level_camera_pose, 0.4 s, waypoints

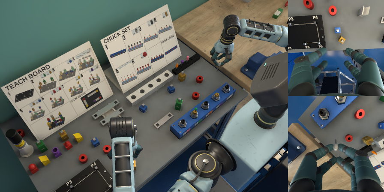R 368 960 885, -1 100 2, -100 -1 -3, 7, tips 18 -12 131, 19 11 131, -19 8 129, -19 -4 129. L -63 929 380, 1 100 0, 81 0 59, 44, tips 19 30 131, 19 -30 131, -19 -29 131, -19 30 131. Base. Camera 1119, 0 82 57, 100 0 0
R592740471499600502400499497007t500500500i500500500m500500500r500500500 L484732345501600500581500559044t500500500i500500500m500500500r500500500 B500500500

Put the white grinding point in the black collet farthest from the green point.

R603742454500600500400500497000t500509496i500486493m500490495r500509495 Lt500501500
